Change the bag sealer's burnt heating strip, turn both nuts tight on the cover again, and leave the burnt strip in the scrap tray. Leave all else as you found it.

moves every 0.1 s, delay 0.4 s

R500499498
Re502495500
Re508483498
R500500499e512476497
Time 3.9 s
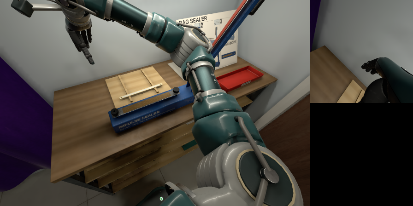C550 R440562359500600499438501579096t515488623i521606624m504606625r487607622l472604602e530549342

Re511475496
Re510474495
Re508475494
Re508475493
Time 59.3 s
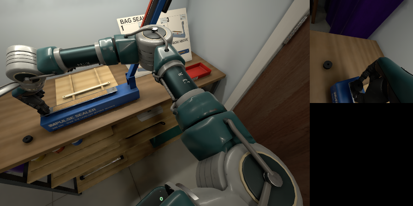C550 R399596320500600499411500546013t516527624i515567626m506544563r490543556l478542551e502546334

R500499499501557499500t499502500i500499499m500499511r500497510l501497509
R500499499501557499500i500495499l501497508
R500500498501554499500t500507499i501491499m500500507r500499506l500499505
R500500498501535500500t501511497i502486497m500501498r500501498l500501498
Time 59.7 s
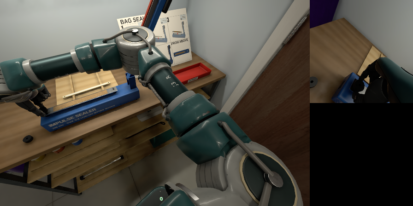C550 R399596320499600499461500592015t516526624i515569626m506544563r490543556l478542551e488544327

R501499498500511500500t501514496i502484495m500500497r500500497
R501499499500482500500i502484495m500500497r500500497
R501499500500459500500t501513497i502483495m500500497r500500497l501501498
R502499500500447500500m500500497l501501498
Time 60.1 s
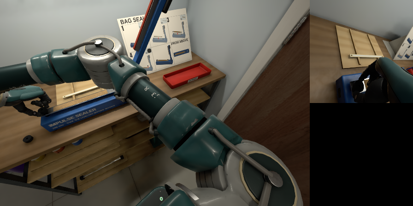C550 R399596320500600500529500596011t515529624i516566626m507544572r490540564l478539558e473545314

R501500500500444500500t501514496m500500497r500501497l500501498e543501533
R501500499500443500500t500514496m500500497r500501497l500500498
R501500499500443500500
R500500499500444500500t499513496m500500497r500501498l500501498
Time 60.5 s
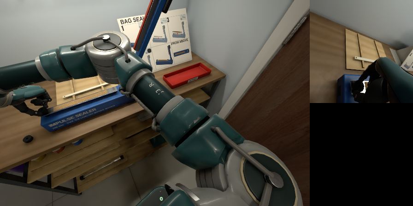C550 R399596320500600500483500598010t516529624i515565625m507544568r490541560l479541555e483543323

R500500499500447501500t498511497i502485496l500500499e529509515
R500499499500465501500t499505499i501493499m500501500e518502508
R500499499499488501500t501500500i501500500m500500502r500499501l500499501
R500500499499515500500t500499500i500501500e494504498
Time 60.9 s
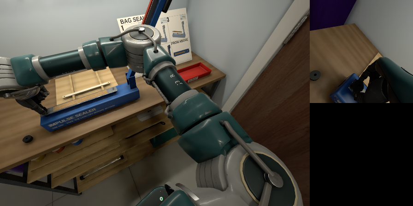C550 R399595320501600500416501554010t517530624i515565625m507544564r490542557l478541552e499545333

R501501499499538500500t500498500
R500500498500551500500t500498500i500501500
R500499498501555500500t501496500i500502499
R500500498501556499500t500496500i500503499m500500502r500500502l500500502
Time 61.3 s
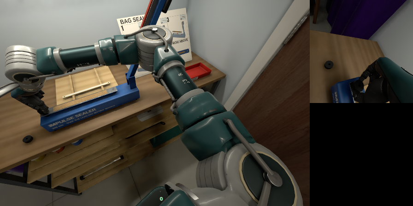C550 R399595320500600500406500534012t517528624i515568626m507544565r490541558l478540553e502546335

R500500499500556499500t499499500i500500499m500500506r500498503l501500503
R499499499500556499500t499499500i500499500m499500506r500499505l501499503
R499499498501556499500t499500500i500501500m499500506r500500504l501499505
R500499497501542499500t499504500i500496500r500501505
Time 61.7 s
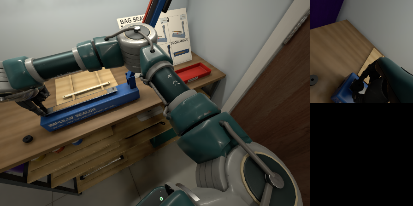C550 R399596320500600500465500594018t517524624i515571625m507544567r490541559l478540554e489542327

Ri500496500
hold
R501500500500500500500t499500500i500499500
Rt500504499i500495499m500500499r500500499l500500499
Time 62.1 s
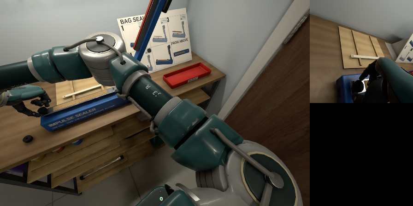C550 R399595320500600500528500596017t516525624i515570625m506543573r490540564l479539559e473544314

Rt501511497i502488497m500500497r500500497l500500497
Rt501515496i502485496
R501500499500486500500m500500497r500500497l501501497
R501499500500464500500m500500497r500500497
R501499500500449500500i502486496m500500497r500500497l501501498
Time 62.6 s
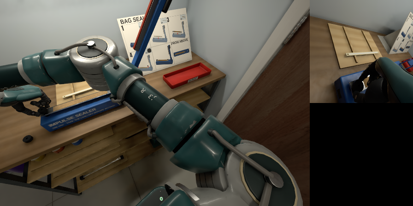C550 R399595320500600500531500595011t515529624i515567625m506543573r490540565l479539559e472544313

R501499500500444500500m500500497r500500497l500500498
R501499499500443500500t501514496m500500497l500500498
R500499499500443500500m500500497r500501497l500500498
R500499499500445501500
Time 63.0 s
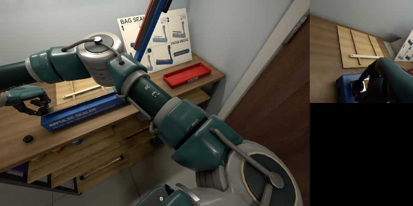C550 R399595320500600500488500599010t515530624i515565625m506544568r490540561l479540555e481542321

R500499499499447501500m500501498l500501498e532508517
R499499499500458501500t500508498i501491498l500500499e522497509
R499499499t500501500i500498500m500500501r500500501l500500501
R500499499500504500500t500499500i500501500e500501500
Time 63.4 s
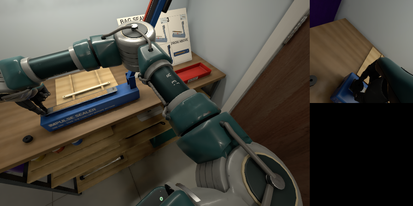C550 R399595320501600501426500567009t516530624i515566625m506544565r490541558l479540553e498543332

R500501499499528500500t500498500e490502496
R500501498499544500500t500498500i501501500
R500500498500552500500t500497500i500502500
R500500498501555500500t500499500i500501500
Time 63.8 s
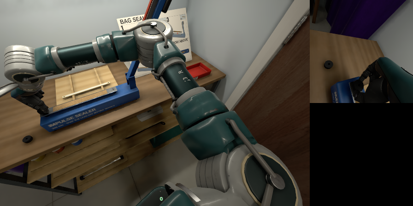C550 R399595320500600501405500530011t516529624i515568626m506544565r490541558l478541553e503542334

R500499498501556500500t500499500
R500499498500557499500t500503500i500496500m500500509r500499508l500498507
R500499499500557499500i500495500
R499500498501551499500t500501500i500497500
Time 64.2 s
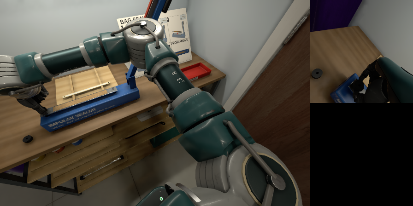C550 R399596320500600499439500579015t516526624i515569625m506544565r490541558l478541553e491539328

R500499498501531499500t500504499i500496499r500500501l501500501
R501500498500505499500t501510497i501491497m500500497r500500497l501501498
R502500499500476500500t501514496i502485495
R502499500500455500500m500500497r500500497l501500497
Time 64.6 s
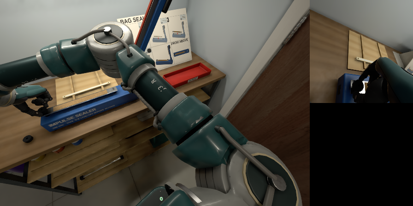C550 R399595320499600499515501599013t515527624i515567626m506543573r491540566l478539559e475541315

R502499500500446500500t500513497m500500497r500500497l500500498
R501499500500443500500m500500497l500500498
R501499499500442500500m500500497r500500497l500500498
R500499499500443501500i502486496m500500497l500501498
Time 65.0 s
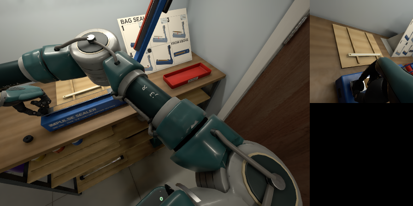C550 R399596320500600500499500600010t516530624i515565625m506544571r491540563l479539557e479539319

R500499500500446501500m500500497r499500497l500501498
R500499500500450501500t499510497i502487497r500500498e526509514
R499499500500468501500t500504499i501494499m500500501r500501500
R499499499500491501500t500499500i500500499r500500502l500499501
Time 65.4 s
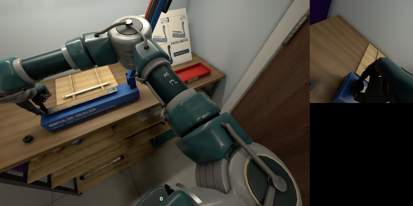C550 R399596320501600500433501574009t516531624i515566625m506544567r491540560l479539555e496540331

R500500499500517500500t500499500i500501500e494503498
R501500498500538500500t500499500i500502500
R500500498500549500500t500498500i500502500
R500499498500554500500t500497500i500502500
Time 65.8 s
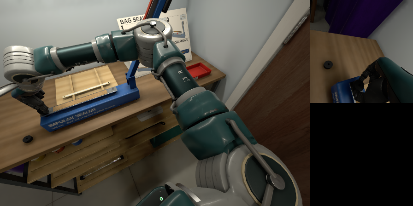C550 R399595320500600500403500526010t516530624i515567625m506544566r491540559l479540553e503542334

R500499499500556500500
R499499498501556500500t500498500i500499500m500500503r500500502l501500502
R499499498501556499500m500500505l500500503
R499499498500556499500t499499500i499500500m500500507r500500505l500499504e456516465
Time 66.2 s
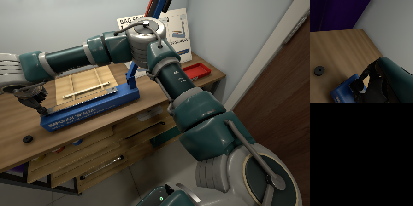C550 R399596320500600500431500572014t516527624i515570625m506544567r490540560l478539554e493539329

R500500498500542499500t499504500i500496500l500500504
Rt499504500
Ri500495500
Rt500501500
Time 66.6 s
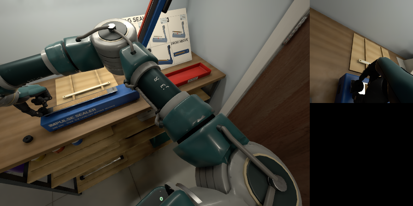C550 R399595320499600500505500600016t516525624i515570625m507544571r490540562l478539557e476541316

Rt501507498i501492498m500500498r500501498l500500498
Rt501513496i502487496m500500497r500500497l501500497
Rt501514496i502487496m500500497r500500497
Rt501515496i502486496m500500497r500500497l501501497
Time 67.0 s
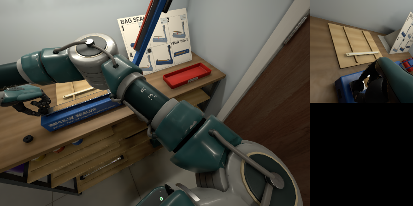C550 R399595320500600500531500595012t515528624i515567626m507544574r490540566l478539560e473543313

Rm500500497r500500497
R501499498m500500497r500500497l500500498
Rm500500497r500500497l500500498
hold
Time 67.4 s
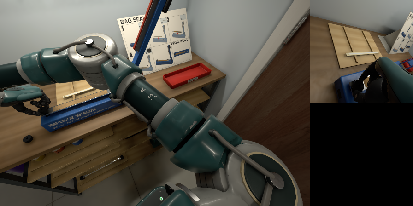C550 R399595320500600500531500595010t515529624i515565625m507544571r490540562l479540556e473543313

Ri502485495m500500497r500501498l500501498
hold
R501499499500495500500m500500497l500501498
R501499499500476500500m500501498r499501499
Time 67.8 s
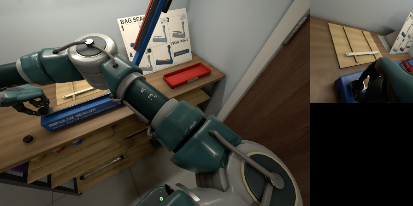C550 R399595319500600500531500595010t516530624i515565625m507544567r491540558l479540553e473543313

R501499499500456500500
R501499500500445500500
R501499500500443500500t499514496r500501499
R501499499500443501500
R500499499500443501500
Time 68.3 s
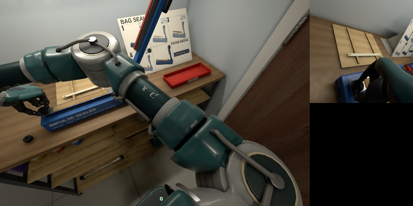C550 R399595320500600500509500600010t516530624i515566625m507545563r490541557l478541551e479541319

R500499499500446501500
R500499499500450501500t499511497i502487497r500501500e526504513
R499499499500468501500t500504499i501494499e513496505
R499499499499491501500t500499500i500499500r500499500
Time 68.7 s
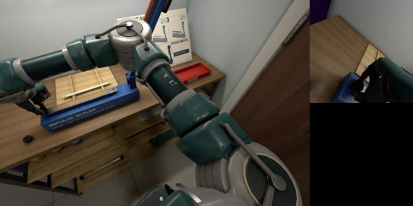C550 R399595320500600500433500574010t516531624i515566625m507545563r490542556l478541551e497541331

R500499499499517500500t500499500i500501500r500499500e494503498
R501500498499538500500t500499500i500502500
R500500498500550500500t500498500i500502500
R500500498501554500500t501500500i500499500
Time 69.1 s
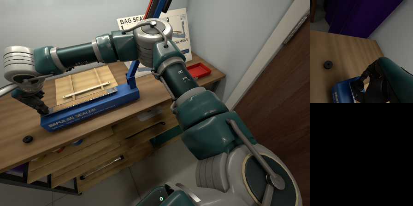C550 R399595320500600501403500526011t515530624i515567625m507545563r490543556l478541551e503541334

R500499499501555499500t501499500i500500499
R500500499500556499500t500499501i501498500m500499504r500499504l500499503
R499499498500556500500t499499500m499499511r500498510l501498508e455514469
R499499498501556499500t500505499i501493499m499499509r500499508e455523466
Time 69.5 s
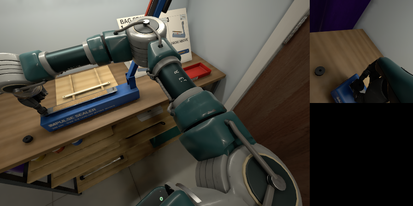C550 R399595320499600499431500573014t515528624i515570626m507545563r490542556l478541551e493538329

R500500498500542499500t501512497i501488497m500500502r500500502l500500502
Rt502516496i502485496m500500497r500500497l500500497
R501500499500490499500r500500497l501500497
R501500499501464499500i501485496m500500497r500500497l501501498
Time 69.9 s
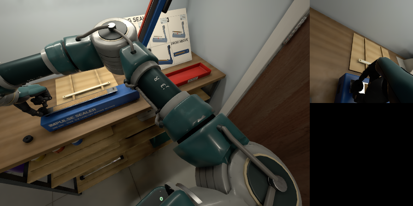C550 R399595320499600500505500600014t515527624i516568626m506543571r490540563l479539557e476542317

R501500500500449500500i501485496m500500497r500500497l501501498
R501500500500444500500t501514496m500500497l500500498
R501500499500443500500m500500497r500501497l500500498
R501501499500442500500
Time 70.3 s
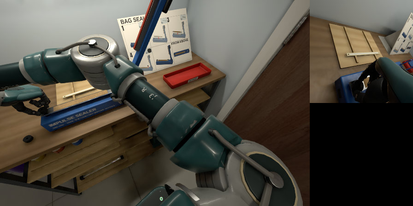C550 R399595320500600500518500598009t515530624i516566625m506543569r490540562l479540555e477542318

R500501499499444500500m500501498l500501498
R500500499499446500500t499513496m500501498r499501498
R499500499500458501500t500507498i502491498m500500499r500500499e521505510
Rt500501500i500499500m500499501r500500501l500499501
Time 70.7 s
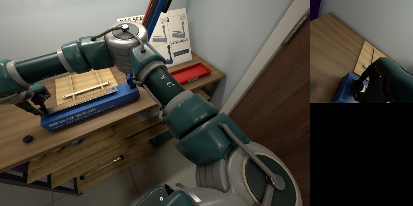C550 R399595320500600501441500581009t516530624i515566625m506544565r491541558l479540553e494542330

R500500498499507500500t501499500i500501500e499503500
R500501498499532500500t501499500i500502500r500500501e487503495
R500501498500547500500t501498500i500501500
R500500498500554500500t500497500i500502500
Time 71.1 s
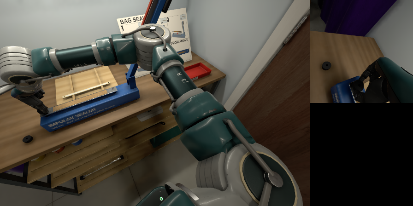C550 R399595320500600501404500527010t516530624i515566625m506544563r490541557l479541551e503543335

R500499499500556500500t500495500i500503499m500500503r500500502l500500502
R500499499501557499500t499496500i500503499m500500506r500499504l500500503
R500499499501557499500t499498500i500499500m500500506r500499504e455495465
R499499498501556499500m500500505r500500504
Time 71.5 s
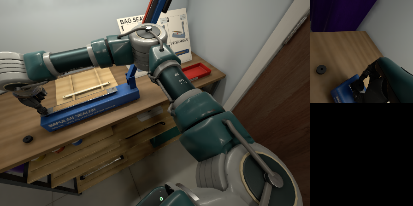C550 R399595320500600500427500568014t516528624i515570626m506543565r490541558l478540553e494542330

R500498498501547499500t499504500i500497500m500500504r500500504l501499504
R500499498500526500500i500495500
R501500499500508500500t500504500i500495500
Rt500503500i500495500l500500501
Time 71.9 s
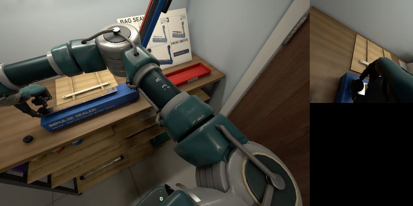C550 R399595320500600500499500600018t515524624i515571625m506543571r491540562l478540555e477541317

hold
R500499499t501508498i501492498m500501498r499500498l500500499
Rt501513496i502486495m500500497r500500497l501500497
R501499499500492500500t501513496i502486495m500500497r500500497
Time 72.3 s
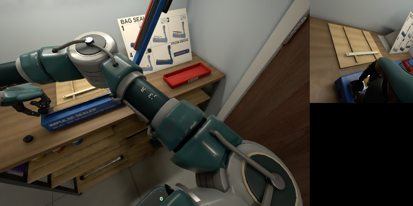C550 R399595319500600500531500595012t515528624i515567626m506543574r491540566l479539559e473542313

R501499500500471500500t501515496i502484495m500500497r500500497l501500497
R501499500500453500500m500500497r500500497
R501498500500445500500m500500497r500500497l500500498
R501499500500443500500m500500497r500500497l500500498
R500499499500443501500
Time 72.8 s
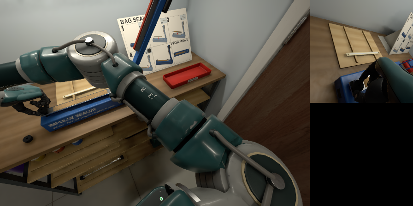C550 R399595320500600500514500599010t515530624i515565625m507543570r490540562l479539556e476541316

R500499499500444501500m500500497r500501498l500501498
R500499499500447501500
R499499499500453501500t500510497i502488497e524506512
R499499499500473501500t500503499i501496499m500500501l500499501
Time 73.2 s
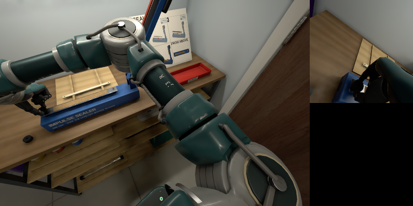C550 R399595320501600500438500578009t516530624i515566625m507544566r491540559l479539553e493540329

R500499498499496501500t500499500i500501500m500500502r500499501
R500500498499521500500t500499500i500501500e491504497
R500500498499540499500t500498500i500501500
R500501498500551500500t500497500i500502500
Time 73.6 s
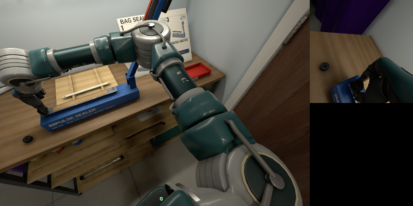C550 R399595320500600501404500527010t516530624i515566625m507544565r491541558l479540552e503542334

R500500498501555500500t500499500i500500499
R500500499501557499500t500499500i500501499
R500499499500557499500t500501500i500499500m499500508r499500506l500500506
R500499499501557500500t500503501i500497501r499501508
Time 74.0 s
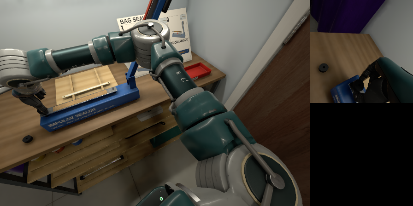C550 R399595320500600499420501560013t515528624i515569626m507544566r491540559l479539553e496540331

R500499498501555499500
R500500498501537499500t500499500i500495500
R500500499500514499500t501504499i500497499r501500500
R501500500500485500500t500502499i500496499
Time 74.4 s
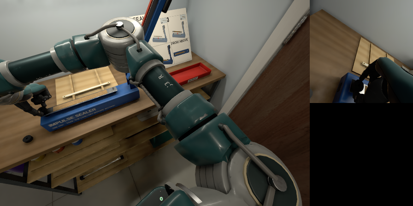C550 R399595320499600499489501599014t515527624i515570625m506543571r490539562l478539557e480539319

R501500499500461500500t501504499i501495499e527497526
R502499499500447500500t501509498i502489498m500500498r499500498l501500499
R501500499500443500500t501515496i503484496m500500497r499500497l501500497
R501499499500443500500t500516496i502483495m500500497
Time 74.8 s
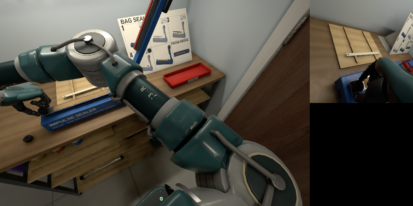C550 R399595320500600500528500596012t515528624i515567625m506543574r490540566l478539559e475540315

R500499499500443500500m500500497r500500497l501500497
R500500499500445501500t500514496i502484495m500500497r500500497
R500500499499448501500t499512496i502486496m500500497l500501498e530509516
R500499499499462501500t500506498i501493498m500500499r500500499l500500499e517502508
